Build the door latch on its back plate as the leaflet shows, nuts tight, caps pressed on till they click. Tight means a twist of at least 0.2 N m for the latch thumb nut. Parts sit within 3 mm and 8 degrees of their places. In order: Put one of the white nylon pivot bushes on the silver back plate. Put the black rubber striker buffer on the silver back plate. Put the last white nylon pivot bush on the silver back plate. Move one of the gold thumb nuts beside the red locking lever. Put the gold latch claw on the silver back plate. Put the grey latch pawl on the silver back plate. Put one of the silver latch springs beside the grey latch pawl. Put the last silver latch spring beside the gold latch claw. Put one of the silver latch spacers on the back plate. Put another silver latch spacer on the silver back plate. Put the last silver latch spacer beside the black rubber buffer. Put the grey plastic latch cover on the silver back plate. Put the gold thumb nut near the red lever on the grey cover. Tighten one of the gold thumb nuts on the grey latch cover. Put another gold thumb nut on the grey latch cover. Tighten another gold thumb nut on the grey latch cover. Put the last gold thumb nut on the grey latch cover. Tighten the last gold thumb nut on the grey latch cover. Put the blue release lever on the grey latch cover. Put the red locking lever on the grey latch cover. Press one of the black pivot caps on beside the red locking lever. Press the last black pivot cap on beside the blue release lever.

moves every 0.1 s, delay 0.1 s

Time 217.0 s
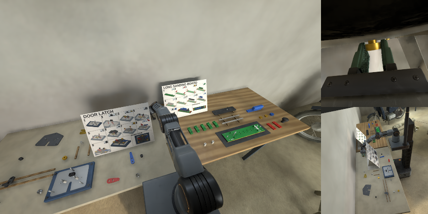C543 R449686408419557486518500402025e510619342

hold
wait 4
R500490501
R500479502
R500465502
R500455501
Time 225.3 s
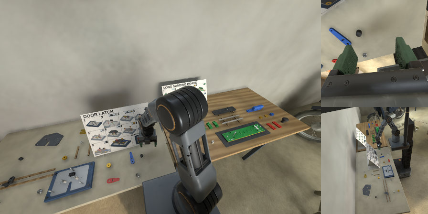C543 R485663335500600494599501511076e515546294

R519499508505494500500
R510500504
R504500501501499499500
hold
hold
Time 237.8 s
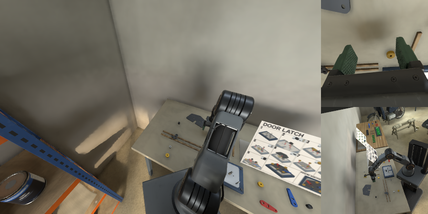C543 R597675370500600500592500461077e565570318

R548506516501509499500
R549506517501509499500
R548508517500507500500
R546511516500504500500
R537514513500502499500
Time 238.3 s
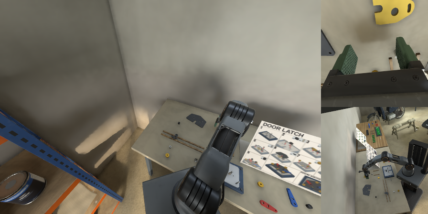C543 R623679379500600500585500447077e578590323

R525515509
R513513505
R505509503
R501504501
hold
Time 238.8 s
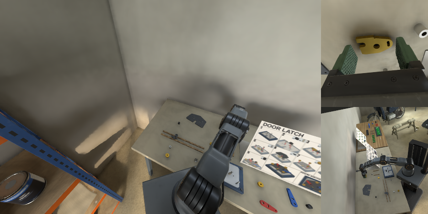C543 R633686383500600499584499446077e582602324

hold
R500501501
R500502500
R501504499501500501500
R501504499
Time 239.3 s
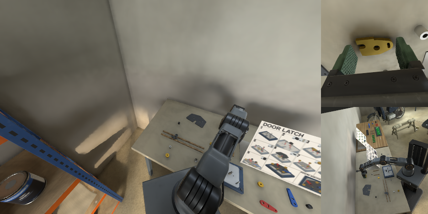C543 R633687382501600500585499447077e582602324

R501505500500500500500
R501505501
R500505501
R500503500
hold
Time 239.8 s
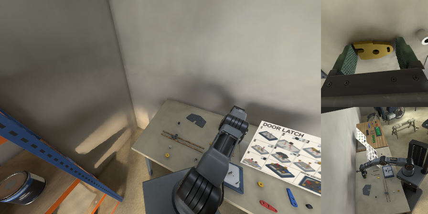C543 R634689383500600500584500447077e583605325

R500500500500500500460
R500500500500500500460
R500500500500500500460
hold
R500500500500500500460
R500500500500500500490
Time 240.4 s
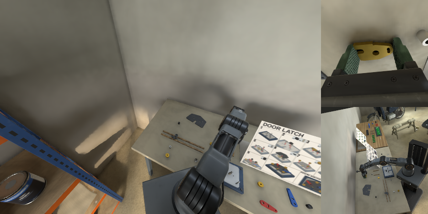C543 R634689383500600500585500447067e583605325

R500500500500500500490
R500500500500500500490
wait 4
R500489499
R499478497500501500500
R494472489500508500500
R487473480500517500500
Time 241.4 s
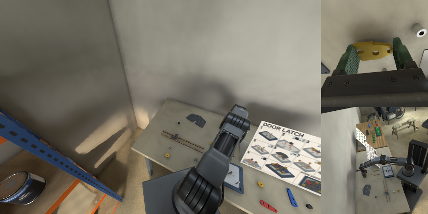C543 R633682380500600500582500442066e581596323

R484479475500526500500
R483488473500534500500
R484492472500537501500
R484492472500538501500
R484492472499538501500
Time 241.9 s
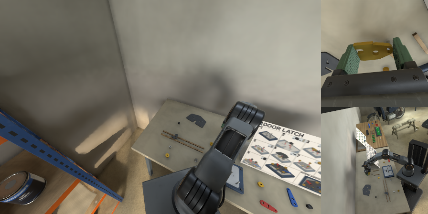C543 R624675366501600501532501405066e576576315

R484493472499538500500
R484493472500538500500
R484493472500538500500
R485493473500537500500
R485494475500537501500
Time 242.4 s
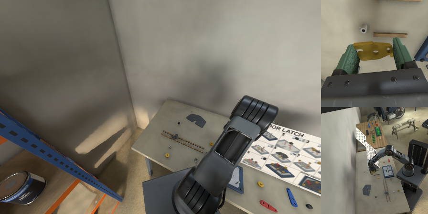C543 R615671350501600500461501408066e571563306

R485494474500538501500
R485494472499538500500
R484495471499538500500
R483496472500538500500
R482498473500537500500
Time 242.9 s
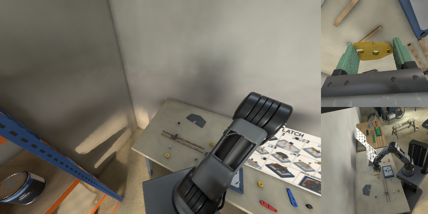C543 R606668335500600500410500457066e565554297

R482499473500537500500
R483499473500538500500
R483498472500538501500
R483499471500538501500
R482501470499535500500
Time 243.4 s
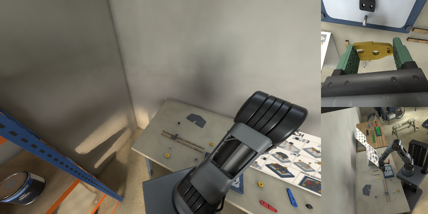C543 R597668320500600500404500528066e559548289

R480502466499526500500
R480502465500515500500
R484502472500506500500
R490503483
R495505491
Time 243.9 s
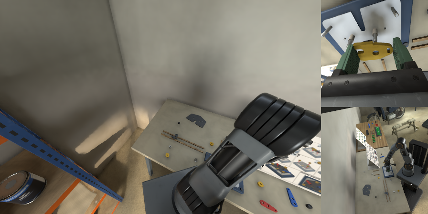C543 R588669304500600500415500553066e555545282

R498505496
R498503498
hold
hold
hold
R501500501
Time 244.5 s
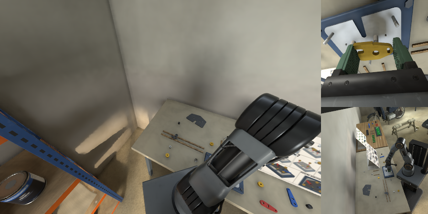C543 R587671303500600500415500552066e555545282

R501502502
R500504503499500501500
R500505502499500502500
R501505501498500503500
R501505500498500503500
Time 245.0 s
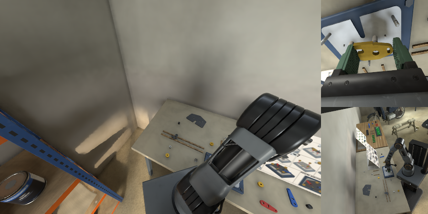C543 R587673304497600498415499552066e559547285

R501505501498500503500
R500505501498500504500
R501505501497500504500
R502505501497500504500
R502505501497500504500
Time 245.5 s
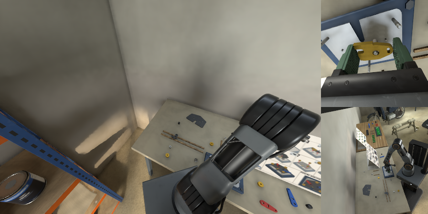C543 R587676304489599492415495552066e563550288

R502504502498500503500
R502504502
R501503502
hold
R500500501
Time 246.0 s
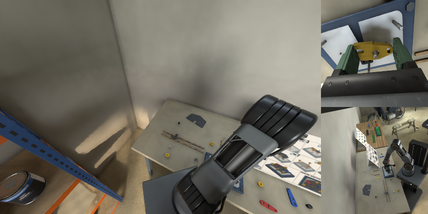C543 R587678304486599490415493552066e566551290

R499500500
hold
R498500500
R498501500502500498500
R499502500503500496500
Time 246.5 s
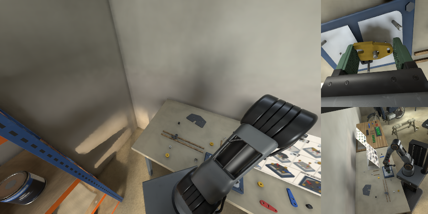C543 R587678304488599492415494552066e565551289

R499504500504500494500
R500505500504500494500
R500508501504500494500
R500500501500500500500
hold
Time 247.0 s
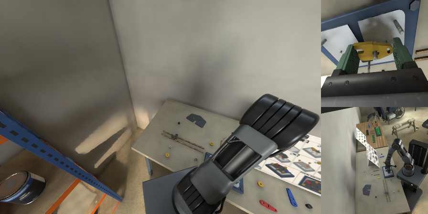C543 R587678304496600497415499552067e563549288

hold
R500500500
hold
hold
hold
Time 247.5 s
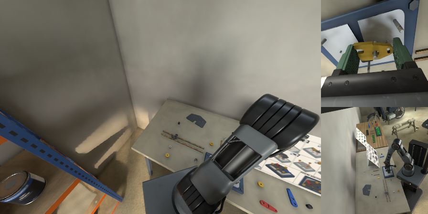C543 R587678304495600496415498552066e563550288

R500498499
R499497498
R499497498
hold
R500499499
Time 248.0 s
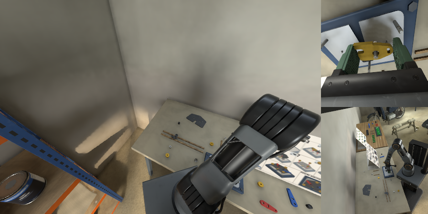C543 R587677303495600496415498552066e562549287

hold
hold
hold
R500499501498500502500
R501499501496500507500
R502499501494500509500
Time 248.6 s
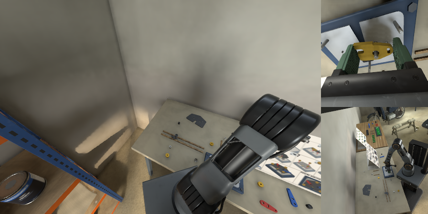C543 R587677303493600494415497552066e564550288

R502500501494500508500
R501501500496500505500
R500503500499500502500
R500503500
R500502500
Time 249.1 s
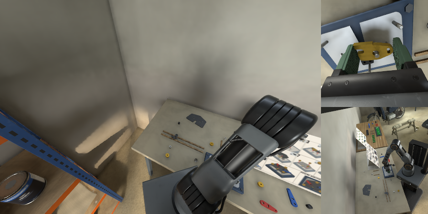C543 R587678303482598487415491553066e567552290

R499501500
hold
R498502499
hold
R497502499500500499500
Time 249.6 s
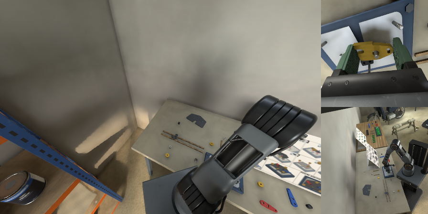C543 R587678304483598488415491553066e567552290

R497503499502500497500
R498504500503500496500
R499504500504500495500
R499505500504500494500
R500505500503500494500
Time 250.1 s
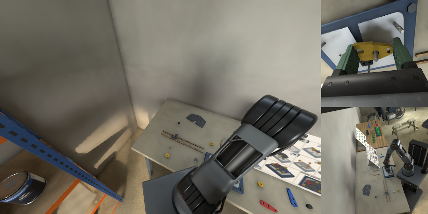C543 R587680304490599493415495552066e566551290

R500504500502500496500
R501505500
R501506500
R500506500
R500504500
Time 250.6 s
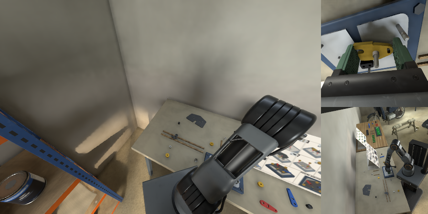C543 R587683303495600496415498552067e567553291

hold
hold
R500500500500500500500
hold
hold
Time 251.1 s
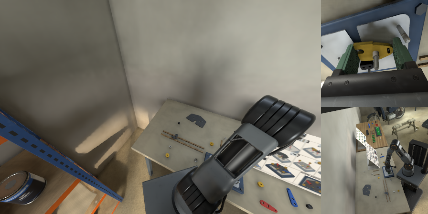C543 R587683303496600496415499552066e567553291

hold
R500500500500500500514
R500500500500500500506
hold
hold
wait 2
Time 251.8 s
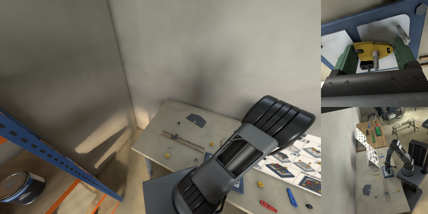C543 R587683303496600496415499552072e567553291

R501499500
R501493500500500501500
R501484499
R499475500500499500500
R497469503500498500461
R490474512500489501500
